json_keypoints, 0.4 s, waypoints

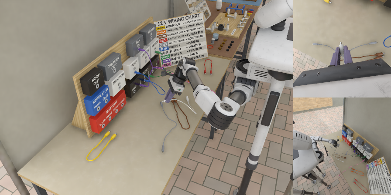R 599 148 177, 35 27 -90, 61 -80 0, 12. Base. Camera 145 1166 1051, 39 -69 -61, -88 -46 -4
{"arm": {"points": [556.6, 115.6, 284.4, 589.1, 160.4, 176.7, 608.6, 134.8, 176.7]}, "base": [0.0, 0.0, 0.000]}

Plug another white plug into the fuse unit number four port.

{"arm": {"points": [556.9, 95.9, 336.5, 596.3, 131.2, 228.3, 606.8, 113.7, 228.4]}}
